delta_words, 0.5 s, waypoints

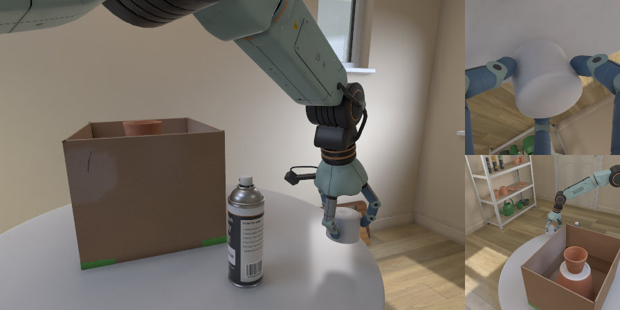R 226 252 535, 22 95 23, 65 -32 69, 58, tips 0 -36 146, 33 19 146, -32 18 146. Camera 337, 0 21 98, 100 0 0

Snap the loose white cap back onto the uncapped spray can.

R left 16 up 20 near 5 close 15t500516495i480488493m520489493
